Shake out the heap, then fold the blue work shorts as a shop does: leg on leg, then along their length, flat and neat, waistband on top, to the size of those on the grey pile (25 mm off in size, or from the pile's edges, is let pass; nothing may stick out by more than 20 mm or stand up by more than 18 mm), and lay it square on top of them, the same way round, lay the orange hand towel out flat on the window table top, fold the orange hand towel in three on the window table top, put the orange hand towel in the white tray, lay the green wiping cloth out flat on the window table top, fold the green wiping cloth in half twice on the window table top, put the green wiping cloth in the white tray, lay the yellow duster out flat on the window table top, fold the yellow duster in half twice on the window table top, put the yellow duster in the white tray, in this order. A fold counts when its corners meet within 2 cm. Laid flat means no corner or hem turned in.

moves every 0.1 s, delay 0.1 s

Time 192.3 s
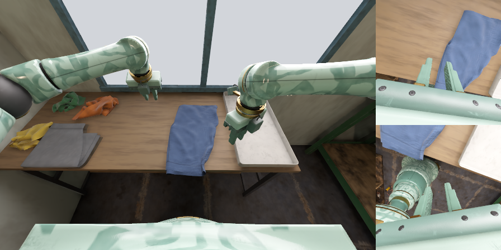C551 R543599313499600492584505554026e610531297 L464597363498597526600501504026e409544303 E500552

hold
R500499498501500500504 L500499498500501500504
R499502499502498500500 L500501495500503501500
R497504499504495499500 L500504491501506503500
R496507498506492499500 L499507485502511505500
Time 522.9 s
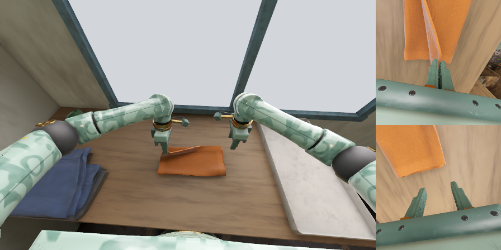C549 R551629336499600499505501600050e602575285 L478633325499596473495473404003e420571301 E503550

L495511510497500500500
L495511509497500500500
L496511508497500500500
L496511508497500501500
L496511509497500501500
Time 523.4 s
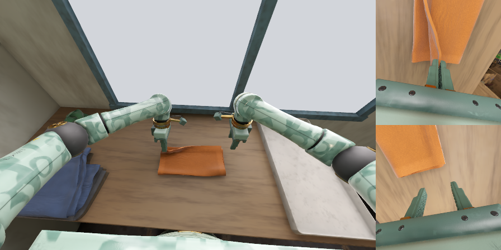C549 R551629336499600499505501600050e602575285 L476639331499594466495466406003e425573301 E503550

L497513510497500500500
L497514510497500500500
L497511507498500500500
L497506504499500500500
L498503502
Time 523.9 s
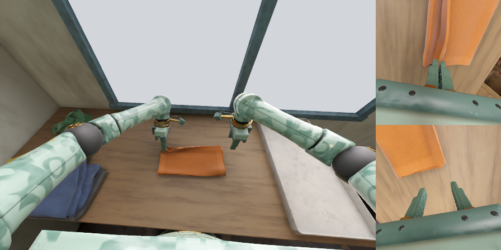C549 R551629336499600499505501600050e602575285 L474646336499592461495461408003e434575302 E503550

hold
hold
hold
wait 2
L500499503
L501499506501500500500
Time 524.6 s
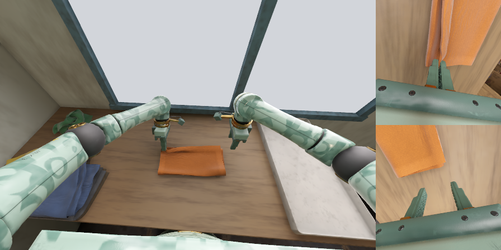C549 R551629336499600499505501600050e602575285 L473647336499592460495460408003e435575302 E503550

L503500510502500500500
L503500511503500500514
L502500510503500500505
L501499507502500500496
L500499504502500500500
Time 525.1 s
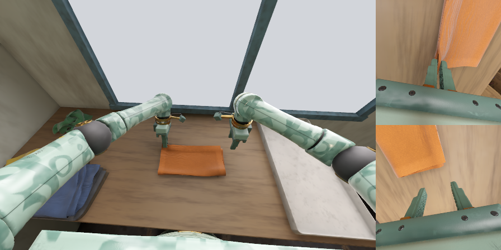C549 R551629336499600499505501600050e602575285 L474647341499593464495464407006e439574303 E503550

L500499502502500500508
L500500502502500500500
L500500503502500500505
L500499506504500500500
L500498509506500500504
